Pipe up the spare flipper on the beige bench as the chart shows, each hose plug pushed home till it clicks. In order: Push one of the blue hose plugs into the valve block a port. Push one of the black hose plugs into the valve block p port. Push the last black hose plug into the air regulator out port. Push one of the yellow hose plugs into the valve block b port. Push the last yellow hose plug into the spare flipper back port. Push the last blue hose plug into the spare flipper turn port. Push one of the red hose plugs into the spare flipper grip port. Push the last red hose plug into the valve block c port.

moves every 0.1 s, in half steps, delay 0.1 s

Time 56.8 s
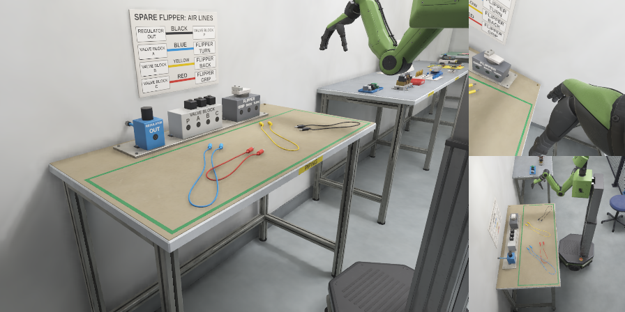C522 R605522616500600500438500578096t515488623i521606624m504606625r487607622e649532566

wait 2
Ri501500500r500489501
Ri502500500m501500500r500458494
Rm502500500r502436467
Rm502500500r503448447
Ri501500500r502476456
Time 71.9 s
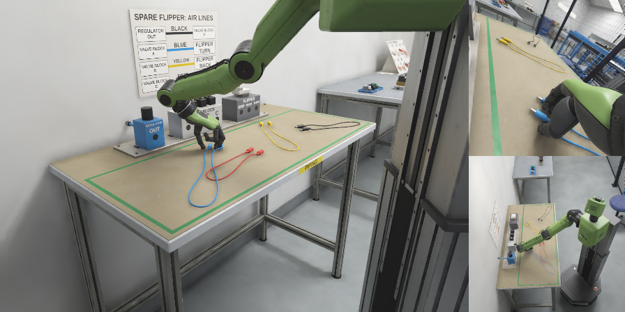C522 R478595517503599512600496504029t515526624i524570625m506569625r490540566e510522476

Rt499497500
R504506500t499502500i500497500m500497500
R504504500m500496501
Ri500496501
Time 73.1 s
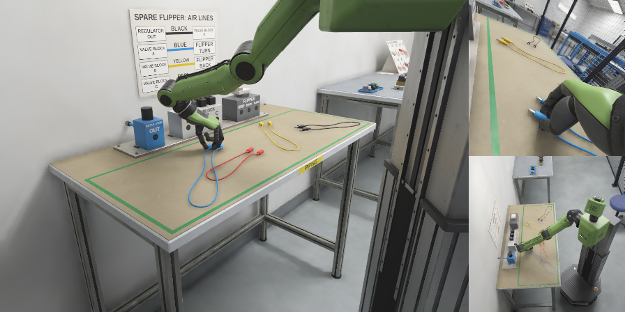C522 R479595517504599512600495505012t515533625i524558626m506561626r490540566e510523476

R496502500m500494500
R496490500496504496500m500494500
R496476504492504492500m500493499
R495466518490496494500t500507498i499495498m500498498
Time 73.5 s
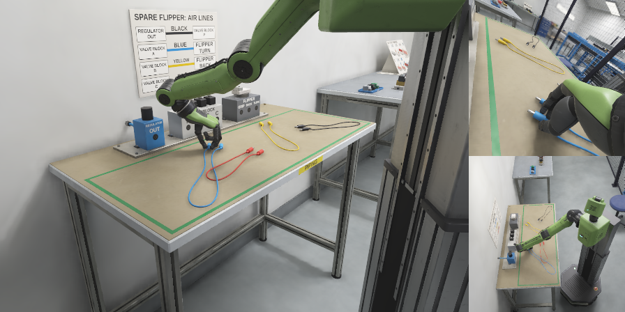C522 R478593517506599510600493504011t515531625i524558626m507554626r490540566e509522476

R497466532490486498500t501513497i499492498m499496497r500500497
R502472542492472504500t502519494i498490496m499495496
R508480548496460508500t500497501i500502501m500501501r501500500
R512488542500454508500t499498502i501499501m501500502r500500502
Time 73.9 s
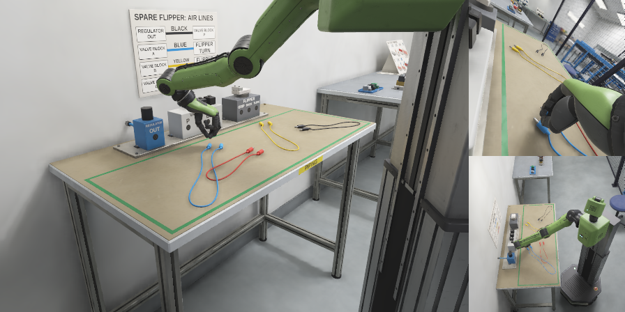C522 R478587524505600504598494519000t516542622i523551624m506550623r490540564e510519481

R512492536502454508500
R511494532504454506500t500502501m500499501
R513494531506454506500t500504500
R513496529508454504500t500502500
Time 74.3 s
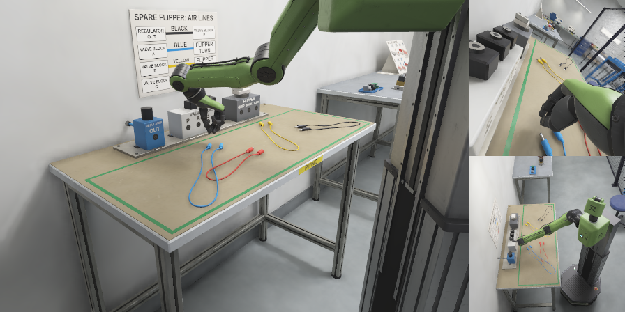C522 R480585532498600507585498552000t515539624i524551625m507551625r490540566e524525485

R511498526508458504500t501507498i499497499m500496498r500500499
R509498520506468502500t501513495i498493498m499493496r500500497
R505498512504478502500t502516494i497492497m499492496
Rt500506498i499497499m499497499r500500497
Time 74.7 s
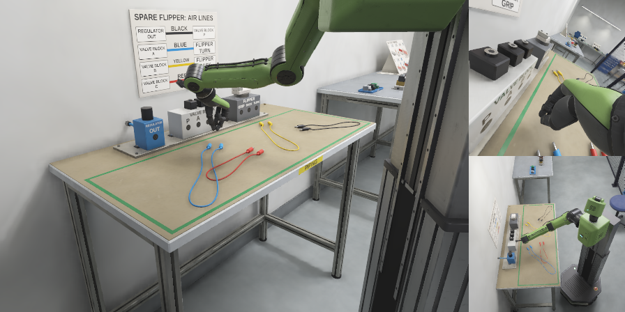C522 R483584537493599510567497574000t515542624i524550625m506549625r490540564e537526489

R500500502t500502499i500499499m500499499r500500497
R500500500m500499499
R500500500500500500500r500501498
R500500498500502500500t500502500i499499500m500499500
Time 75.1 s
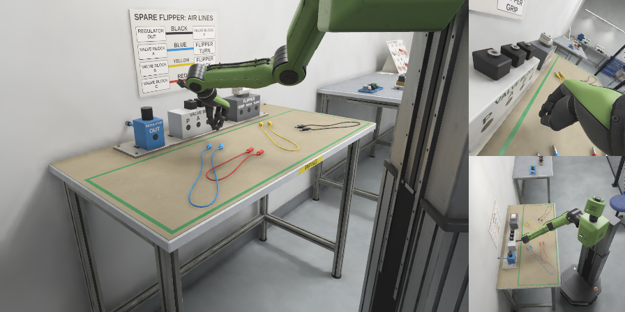C522 R482584538492599511565497576000t515541624i524550625m506550625r490540561e539526490

R498496496500512500500t500497500i500504501m500504500r500500501
R496492494498522500500t500491501i501510501m500512501r500499504
R492488490498530500500t500487500i501514500m500515500r500499505
R491488488498534500500i500512500r500500505
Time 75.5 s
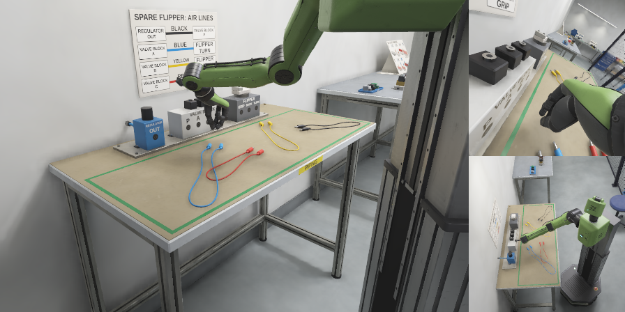C522 R482583537493599511574497568005t515537624i524556626m506557625r490540563e536526489

R492490490498530498500
R494492492498522498500r500500501
hold
R500498500500502500500
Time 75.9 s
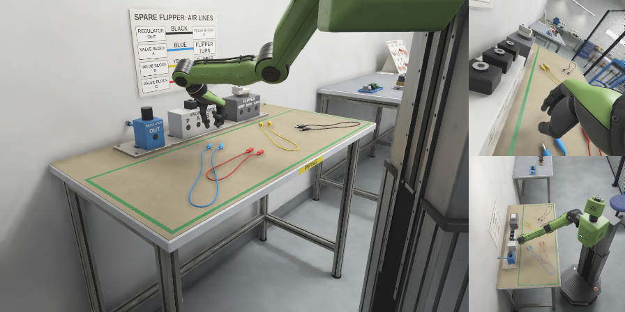C522 R480581535496599511585498553022t515528624i524565626m506565625r490540566e528524487

R502500500
hold
B501500497
B504500486
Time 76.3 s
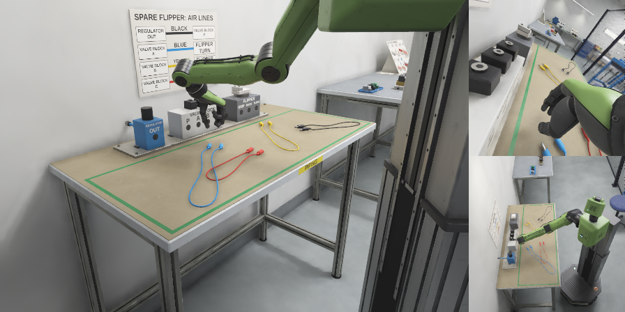C522 R480581535496599511586498552023t515528624i524565626m506565625r490540566e527524487

B509500470
R500500502 B512500462
B511500467
B506500482
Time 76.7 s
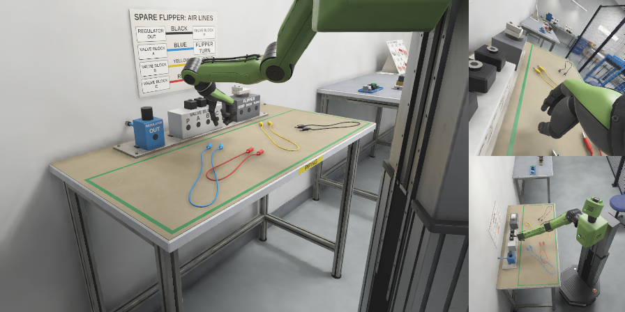C522 R489581543497599511590498544023t515528624i524565626m506565625r490540566e531524491

hold
hold
hold
hold
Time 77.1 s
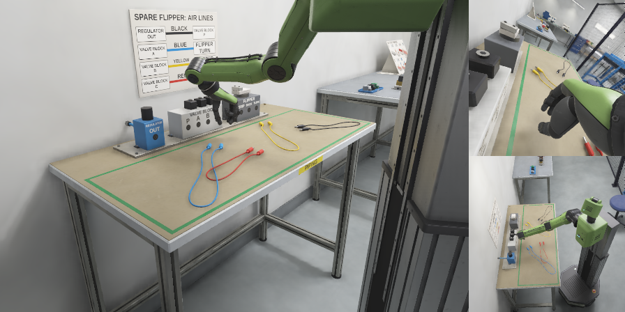C522 R491581544497599511591498542023t515528624i524565626m506565625r490540566e533524492

hold
R489504486496512500500
R481508473492524500500
R472512461492532498500
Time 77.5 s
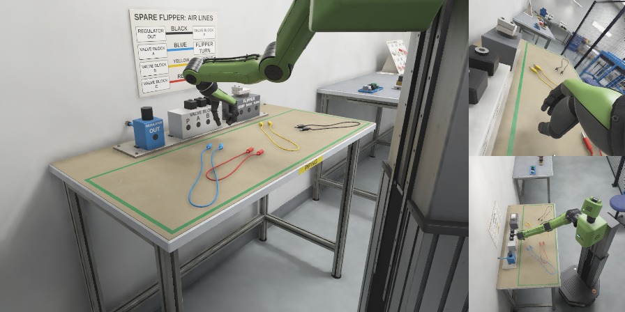C522 R489582542498600509593499537023t515528624i524565626m506565625r490540566e531524491

R466516452490540496500
R463514446490542494500
R465510442492542492500
R467506431496542490500
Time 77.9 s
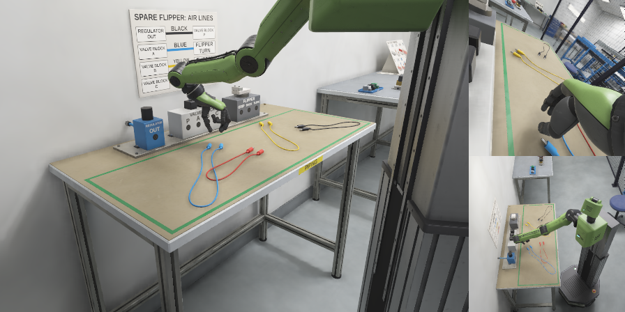C522 R482585531503600502600497508023t515528624i524565626m506565625r490540566e515519487

R470504423499540488500
R479506435502528490500
R490508454504516494500
R497506478502508496500
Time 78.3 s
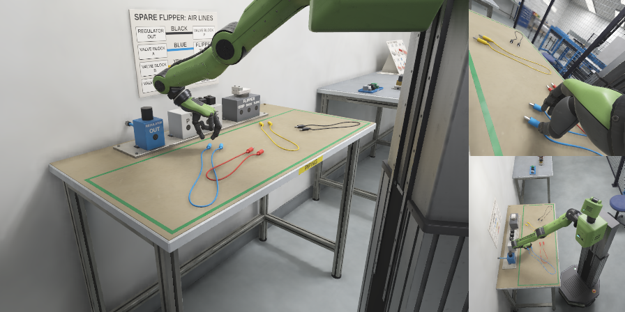C522 R477586518510599500598490484023t515528624i524565626m506565625r490540566e500511482

hold
hold
hold
hold
R500498500
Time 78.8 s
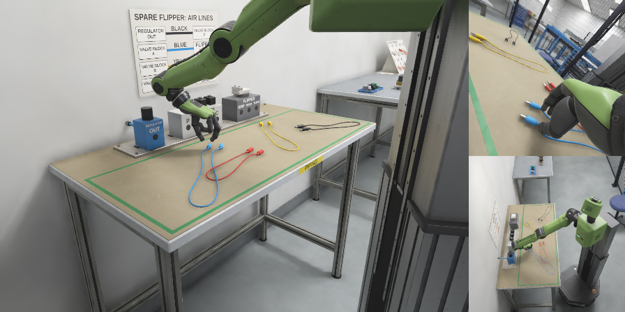C522 R477587515512599500597488481023t515528624i524565626m506565625r490540566e498510480

hold
hold
R502520508508494506500
R507536516515486513500
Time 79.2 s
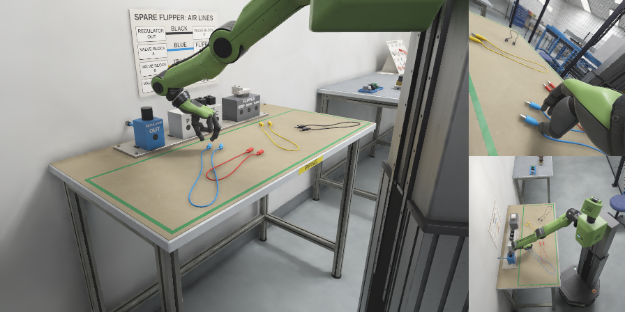C522 R477587515512599500597488481023t515528624i524565626m506565625r490540566e498510480

R508540510513488513500
R504532502508494510500
R500520498
hold
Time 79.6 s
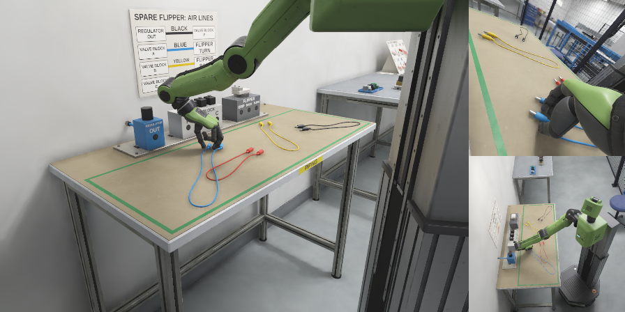C522 R478595517503599510599498488023t515528624i524565626m506565625r490540566e506520479

hold
Rm500500501
Rt500504501i500495500m500497501
Ri500494500m500496501
Rt500505500i500494500m500496500
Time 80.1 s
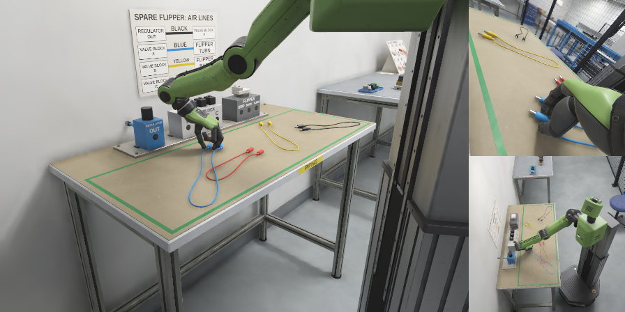C522 R478595517503599510599498488020t515529625i524563626m506565625r490540566e506520478

R496504500t500506500i500494500m500495500
Rt500506500i500494500m500494500
Rt500501500i500498500
Ri499499499m500495500
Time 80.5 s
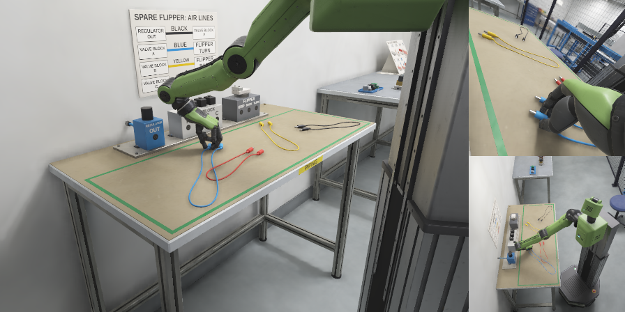C522 R478595517503599510599498488011t515534625i525559627m506561626r490540566e506520478

Rm500494500
Rt500500499
R498504500m500495500
Rt501506498i500498499m500498499
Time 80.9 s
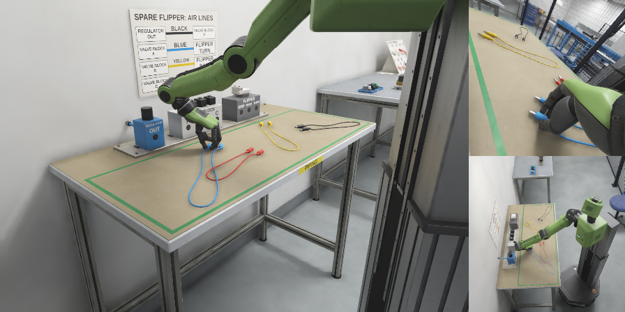C522 R478595517503599510599498488011t515532625i524558626m506557626r490540566e506520479

Rt501513497i499495499m499496498r500500498
Rt502519494i499492497m499493496r500500497
Rt502519494i498491497m499492496
Rt502517494i498490496m500491495r500500497
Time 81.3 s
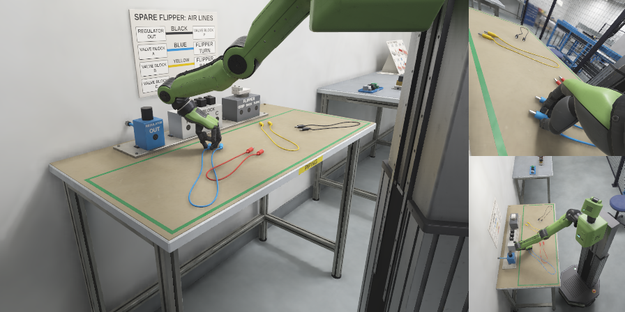C522 R478595517503599510599498488008t515535624i524558626m506557625r490540564e506520478

Rt502517494i498491497m500492496r500500497
hold
Rr500500497
hold
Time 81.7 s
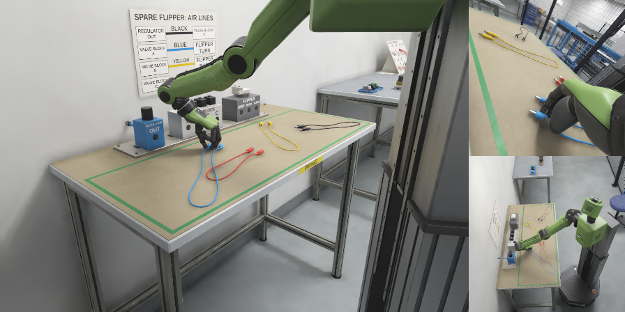C522 R478595517503599510599498488007t515536624i524558626m507557625r490540561e506520478

R500500500r500501497
R498488500498500496500
R496474504494500494500t502515495i499492497m499493497r500501498
R495464516490492496500t501512497i499494498m499494498r500501498
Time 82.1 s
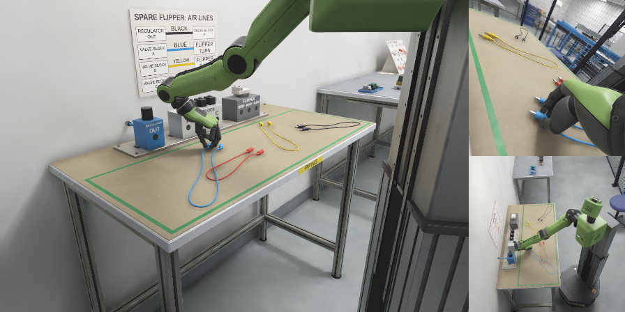C522 R478594517504599510599498488007t515536624i524558626m507557625r490541558e506520479

R495466530488480503500r500501499
R500474540490466508500t501512496r500502499
R504482542494458510500
R510488538496454510500
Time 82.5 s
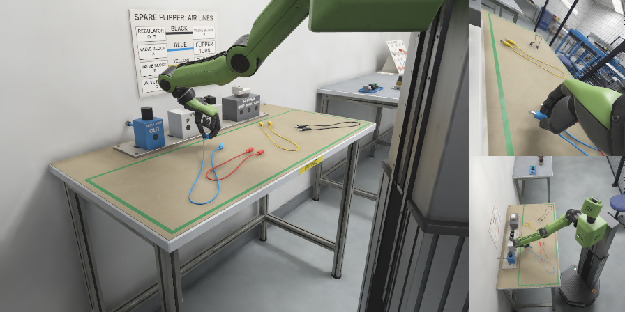C522 R477587523501600502600499503007t515535625i524558626m506557626r490542556e509519482

R514492533500452510500
R515496527504452510500
R515496527506454508500
R515496525506454506500
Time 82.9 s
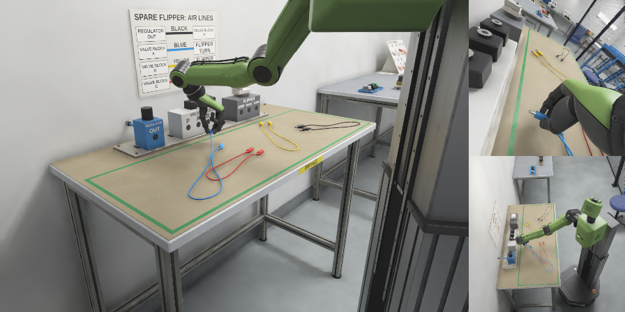C522 R479585531492600501591506542007t515535624i524558626m506557626r490544556e523525485

R513496523506454506500t502513496i499493498
R509498518506464504500
R507498512504478502500
R502498504502490500500t501513496m500493497
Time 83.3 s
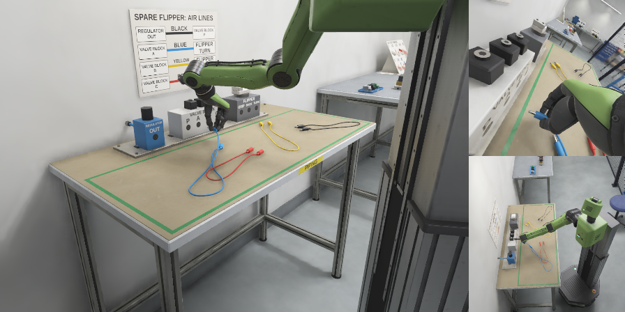C522 R482584536489599503574507567007t515535624i524558626m506557626r490544556e536528488

R500498500502496500500
R500500500
hold
R496500504500502500500
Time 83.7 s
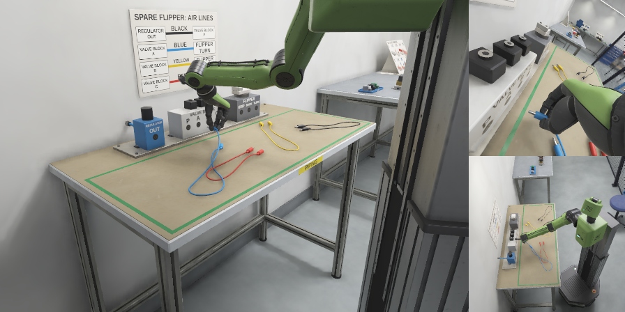C522 R482584536488599503571506570007t515535624i524558626m507557626r490544556e538528488

R479498519498502502500
R461498534496504504500
R463500534496502504500
R475500523496500504500
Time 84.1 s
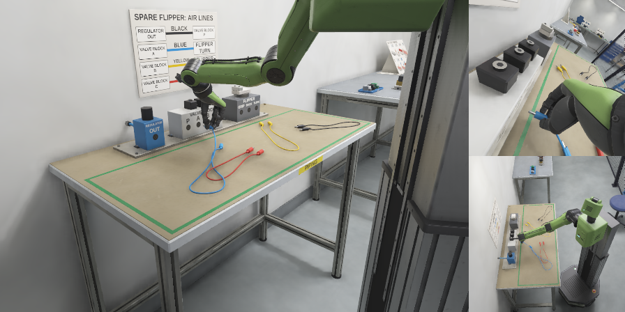C522 R478584540486599502573509568007t515535624i524558626m507557626r490544556e532526489

R487498513t502515495i498493497m499493496
R490498508t501513496i498494498m499494497
R492498508500500502500
R492500508
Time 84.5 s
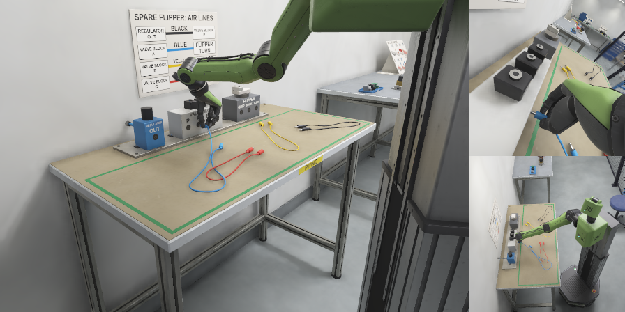C522 R473584544484599500572512568007t515535624i524558626m506556625r490544556e526523490

R496500504500500500500
hold
Rt503514496
Rt502513496
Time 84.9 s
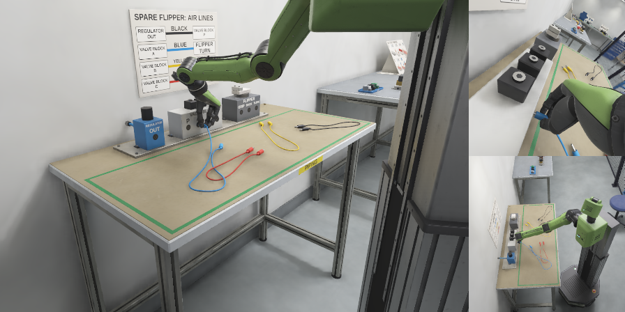C522 R473584545484599499572512568007t514535624i523558626m506557625r490544556e525523490

hold
hold
R498500502
hold
R498500502500500500500
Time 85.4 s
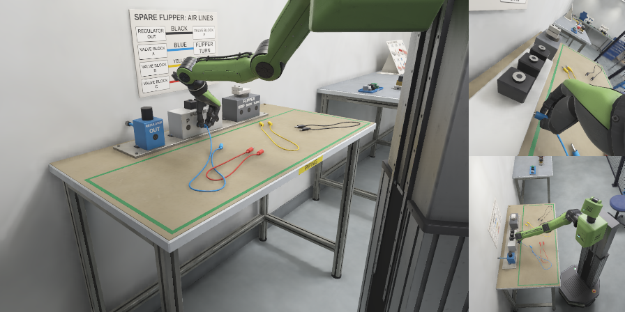C522 R473584545484599499572512568007t514535624i523558626m506557625r490544556e525523490

Rt503515495i499493497m500492496
Rt503517494i499492497
Rt503518494m499491496
R496500502t504525490i498488496m499488494
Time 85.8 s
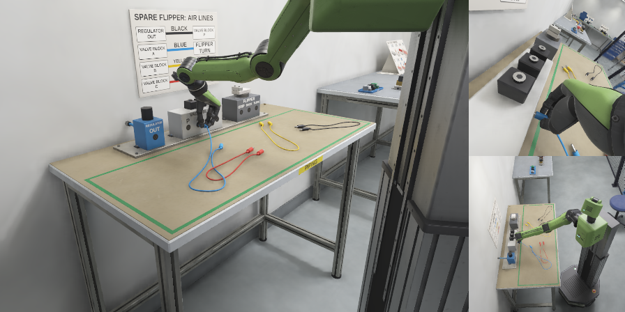C522 R473584545484599499572512568007t514535624i524557625m507557625r490544556e525522490

R488500505498500502500t505528488i497487495m499486493
R484498505t504528488i497486494m499486493
R482496507498500502500
R482498507498500502500
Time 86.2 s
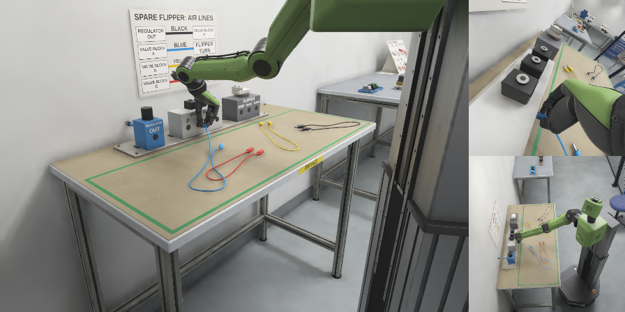C522 R471584546483599498573514567006t514536624i523557626m507556625r490544556e523521490

R480498507
R478498509500498504500
R476498511500498504500
R474496511500498504500
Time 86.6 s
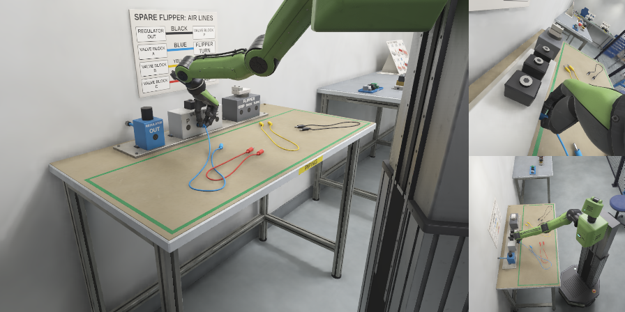C522 R471584547483598496573515567006t513537624i523558625m506557625r490544556e520520490

R476498507500498504500
R480498507
R484498511
R488500509502498502500
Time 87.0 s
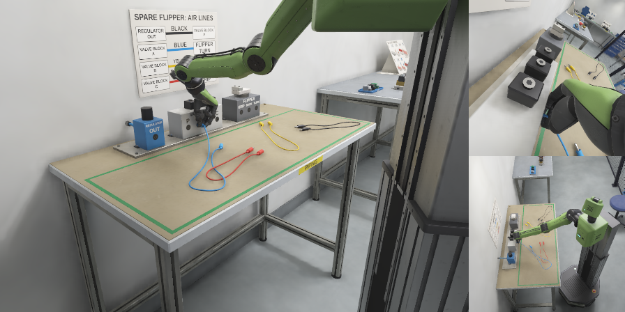C522 R470584547482598496573516567006t513537624i523558626m506557625r490544556e519519491

R492500502
R500500498504498500500
R508502494504498500500
R510502494504500500500
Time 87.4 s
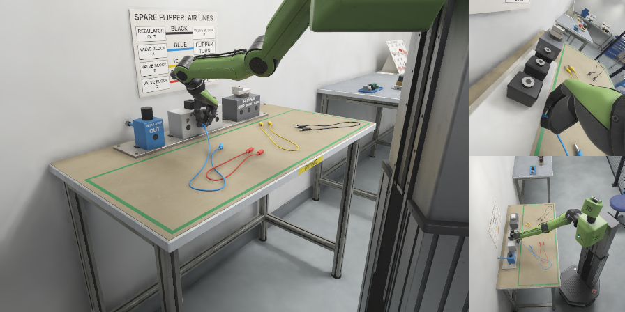C522 R470584547483599498572514568006t514537624i524558626m506557625r490544556e521520491

R508502494
R508502494500500498500
hold
hold
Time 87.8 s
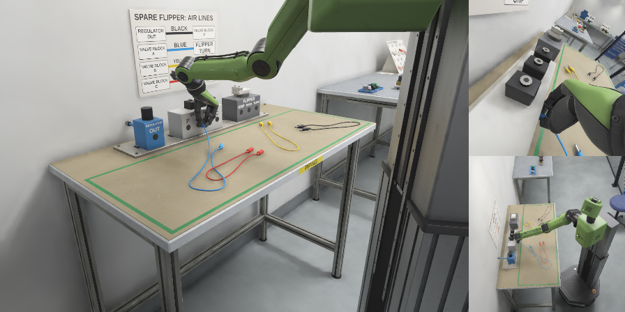C522 R470584547483598499572513568005t515537624i524557625m507556625r490544556e523521490

R508500498t503525489i498487495m499488494r500499501
R508500500t501512495i499496498m499497497r500498504
R506502500500500498500t500495500i500507501m500508500r500497509
R504502500t500485502i501514502m501514502r500499507
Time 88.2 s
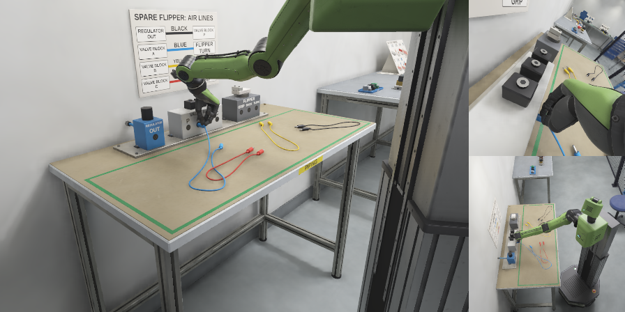C522 R471583547483599499572513568000t515543622i523552623m507552623r490542557e524521491

R506488502500500496500t499483503m500512503r500499506
R512476501504498496500t499485502m500506501
R541480512514486495500t500495501i500502500r500499502
R573496525524474495500t500501500
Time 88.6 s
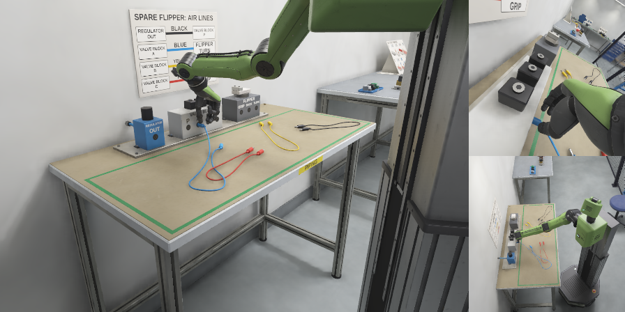C522 R474580547485599502571510570025t515526624i524565625m507566625r490540565e526522491

R592512536528466497500t500503500
R598520540528462497500
R598520540526462497500
R598518538522462497500
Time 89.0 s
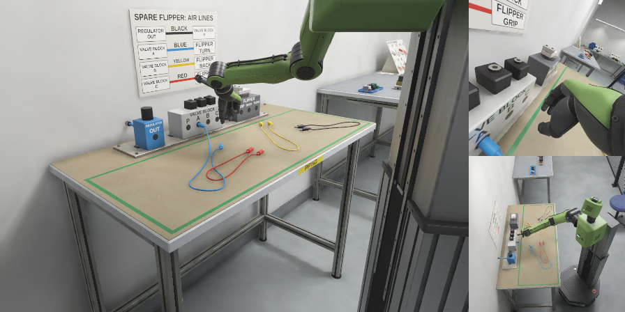C522 R494582556486597518550491586024t515528625i524566625m507566625r490540566e552524496

R600514538518462497500
R602512539512462497500
R602510543506464498500
R602506543500466496500
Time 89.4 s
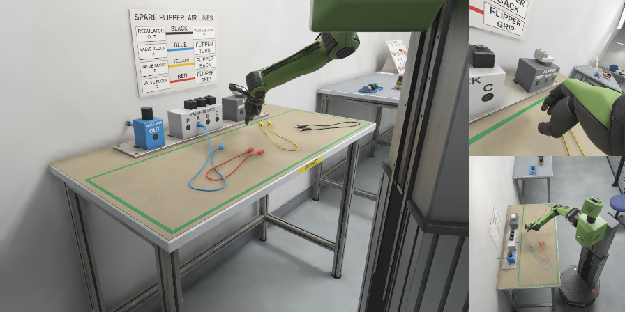C522 R516585565481595525523480595023t515528625i524566625m507566625r490540566e577510504

R598502542494468492500
R594502540488470491500
R590500536483474489500
R588498534479476489500
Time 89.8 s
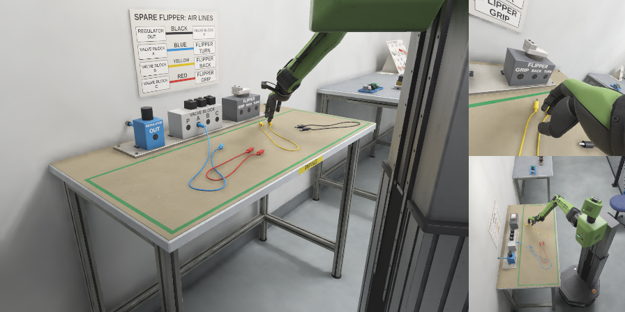C522 R537586574482597514499485599023t515528625i524566625m507566625r490540566e584489513

R587498530479476489500
R589498524481476489500
R595500516483476489500
R598502506488476491500
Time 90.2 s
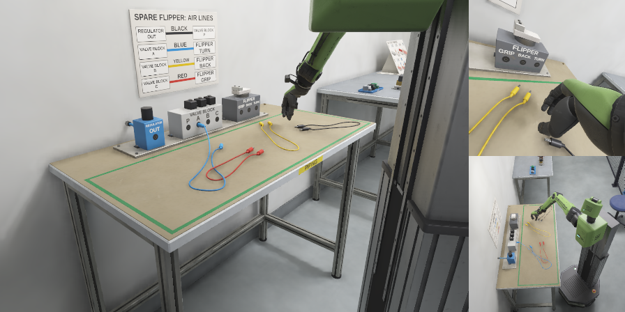C522 R557586580489599497480501598023t515528625i524566625m507566625r490540566e584481515

R578504498492482496500
R552506496496488498500
R524504495
R508502498500498500500
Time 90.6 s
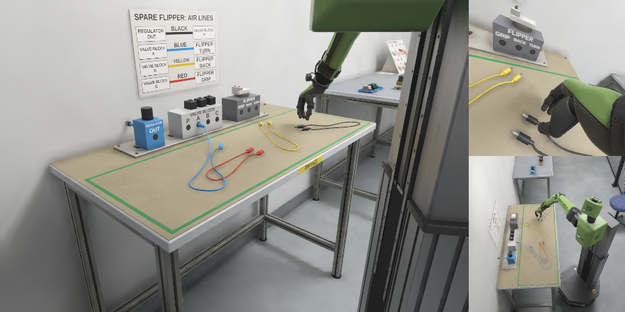C522 R573587580493599490468507595023t515528625i524566625m507566625r490540566e589485512

hold
hold
R488518495506502502500
R479536489512504503500
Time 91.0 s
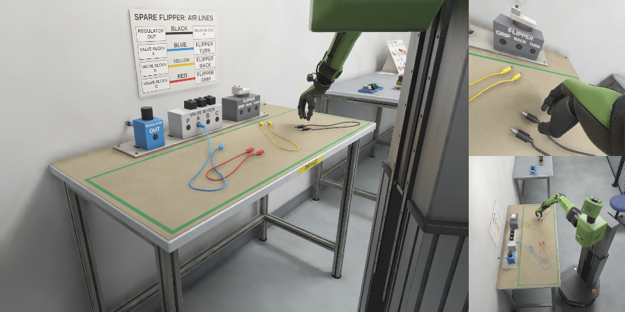C522 R573587580493599491468506594023t515528625i524566625m507566625r490540566e589486512

R484540491512504503500
R494534496508502504500
R500522500504500502500
R500508500
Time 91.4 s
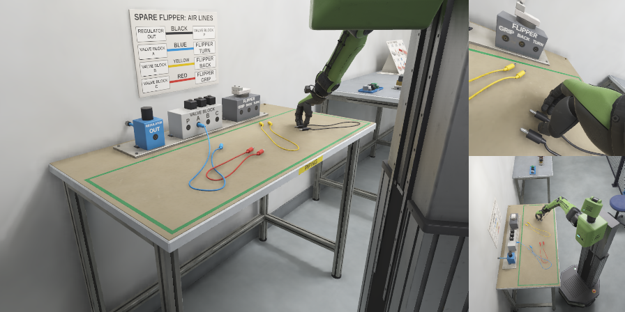C522 R570595578490599498470498595024t515528625i524566625m507566625r490540566e591495507

hold
hold
Rt500505500i500496500m500497501
Ri500495500m500496500
